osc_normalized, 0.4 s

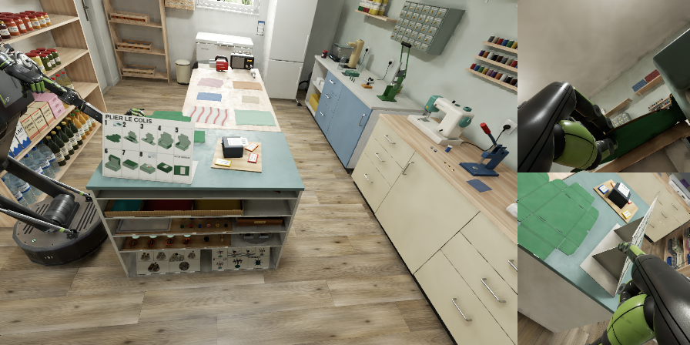R 276 -102 1172, 0 0 -100, 100 0 0, 89, tips 15 -12 123, 26 143 97, 6 40 64, -10 38 59, -21 37 54. L 576 307 865, 98 0 -20, -20 0 -98, 0, tips 16 -38 124, 22 -50 125, 4 -50 125, -13 -49 122, -28 -88 110. Base. Camera 991 -1276 1701, 21 75 -63, 98 -17 12

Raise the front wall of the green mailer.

[0.000, 0.000, 0.000, 0.000, 0.000, 0.000, -0.85, 0.000, 0.000, 0.000, 0.000, 0.000, 0.000, 0.000, 0.000, 0.000, 0.000, 0.000, 0.000, 0.000, 0.000, 0.000, -0.112, 0.093, -0.001, 0.007, 0.007, -0.099, 1.00, 0.000, 0.000, 0.000, 0.000, 0.000, 0.000, 0.000, 0.000, 0.000, 0.000, 0.000, 0.000, 0.000, 0.000, 0.000, 0.000, 0.000, 0.000]
